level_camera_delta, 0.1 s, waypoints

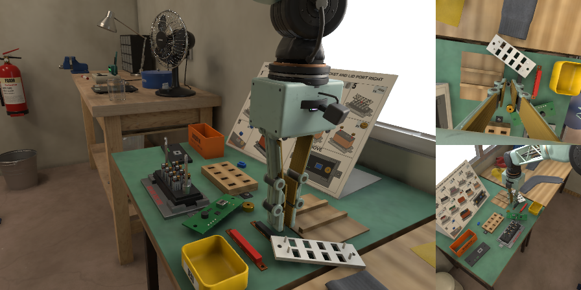R 122 291 446, 0 100 0, -88 0 -48, 14. Camera 325, 1 34 94, 100 -2 0

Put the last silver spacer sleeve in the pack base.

R500460500500500499495
